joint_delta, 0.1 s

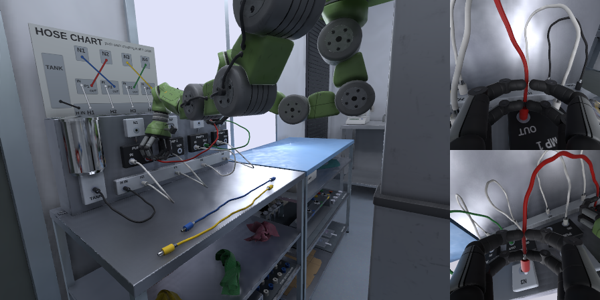R joints -12 -15 85 64 119 142 64, 547 -124 1105, 41 0 -91, 32 94 14, 1, tips 18 -10 131, 18 8 131, -18 9 130, -18 -10 130. L joints -16 34 39 31 35 -136 -24, 635 106 984, 2 26 -96, -5 96 26, 3, tips 19 13 130, 18 -6 130, -18 -10 130, -18 10 130. Torso joints 749. Base. Camera -105 571 1163, 63 -75 -18, -77 -64 -5

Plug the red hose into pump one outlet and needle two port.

R500502499499501499500499t500506497i500491495m500492496r500508496 L501511492495498504498522t500507500i500484501m500488500r500511501 B500500500
